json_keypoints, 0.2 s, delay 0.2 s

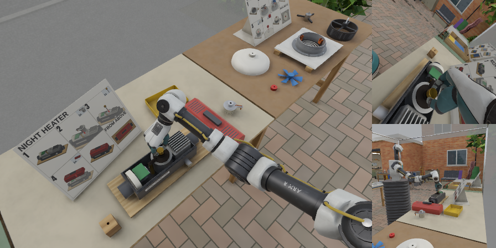R 563 -403 138, 1 0 -100, 44 90 0, 11, tips 15 29 124, 15 65 125, 7 45 63, -10 43 56, -22 42 51. Base. Camera 314 2 931, 19 -56 -80, -95 -31 -1
{"arm": {"points": [562.4, -402.3, 258.0, 556.2, -416.8, 138.0, 570.0, -388.7, 138.0], "thumb": [15.3, 28.5, 123.8], "index": [15.0, 64.5, 125.1], "middle": [6.7, 45.2, 62.6], "ring": [-10.1, 43.1, 55.8], "little": [-21.9, 42.0, 51.0]}, "base": [0.0, 0.0, 0.000]}

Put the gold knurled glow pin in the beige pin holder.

{"arm": {"points": [562.0, -402.8, 262.8, 559.4, -412.3, 142.8, 565.5, -393.2, 142.9], "thumb": [15.1, 45.9, 118.6], "index": [18.1, 45.5, 118.8], "middle": [6.7, 45.2, 62.5], "ring": [-10.4, 42.5, 55.8], "little": [-21.5, 42.0, 51.2]}, "base": [0.0, -0.1, 0.000]}
